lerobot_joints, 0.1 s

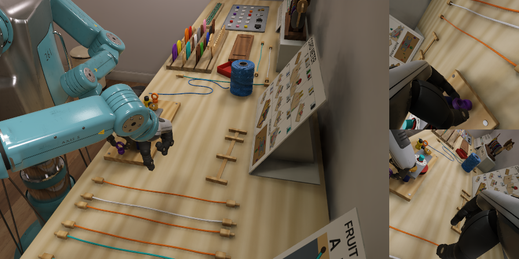R joints -4 81 1 119 96 -53 -30, 390 -340 152, 0 0 -100, 62 79 0, 25, tips 15 19 124, 15 75 125, 7 43 74. L joints 55 -15 -93 93 21 -103 71, 290 -148 55, -8 24 -97, -90 40 18, 10, tips 16 -29 124, 15 -64 125, 6 -45 62. Torso joints 325. Base. Camera 376 -909 643, 14 79 -59, 98 -18 -1
{"right_j1.pos": -4.0, "right_j2.pos": 80.8, "right_j3.pos": 1.2, "right_j4.pos": 118.6, "right_j5.pos": 95.6, "right_j6.pos": -53.1, "right_j7.pos": -30.4, "right_grip.pos": 26, "right_thumb_x.pos": 15.2, "right_thumb_y.pos": 19.0, "right_thumb_z.pos": 124.2, "right_index_x.pos": 15.3, "right_index_y.pos": 74.8, "right_index_z.pos": 125.2, "right_middle_x.pos": 6.6, "right_middle_y.pos": 43.1, "right_middle_z.pos": 74.4, "left_j1.pos": 54.7, "left_j2.pos": -15.3, "left_j3.pos": -92.6, "left_j4.pos": 92.8, "left_j5.pos": 21.0, "left_j6.pos": -103.5, "left_j7.pos": 71.1, "left_grip.pos": 11, "left_thumb_x.pos": 16.0, "left_thumb_y.pos": -28.8, "left_thumb_z.pos": 124.0, "left_index_x.pos": 15.3, "left_index_y.pos": -63.6, "left_index_z.pos": 125.4, "left_middle_x.pos": 6.3, "left_middle_y.pos": -44.6, "left_middle_z.pos": 62.5, "t1.pos": 324.9, "forward.pos": 0.0, "left.pos": 0.0, "turn_left.pos": 0.0}

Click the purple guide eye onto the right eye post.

{"right_j1.pos": -4.0, "right_j2.pos": 80.8, "right_j3.pos": 1.2, "right_j4.pos": 118.6, "right_j5.pos": 95.6, "right_j6.pos": -53.1, "right_j7.pos": -30.4, "right_grip.pos": 26, "right_thumb_x.pos": 15.1, "right_thumb_y.pos": 18.9, "right_thumb_z.pos": 124.2, "right_index_x.pos": 15.4, "right_index_y.pos": 74.2, "right_index_z.pos": 125.2, "right_middle_x.pos": 6.6, "right_middle_y.pos": 43.1, "right_middle_z.pos": 74.5, "left_j1.pos": 54.6, "left_j2.pos": -15.3, "left_j3.pos": -92.7, "left_j4.pos": 92.6, "left_j5.pos": 20.8, "left_j6.pos": -103.3, "left_j7.pos": 71.1, "left_grip.pos": 0, "left_thumb_x.pos": 17.0, "left_thumb_y.pos": -42.5, "left_thumb_z.pos": 120.1, "left_index_x.pos": 16.7, "left_index_y.pos": -50.6, "left_index_z.pos": 121.4, "left_middle_x.pos": 6.3, "left_middle_y.pos": -44.7, "left_middle_z.pos": 62.5, "t1.pos": 324.9, "forward.pos": -0.2, "left.pos": 0.0, "turn_left.pos": 0.0}
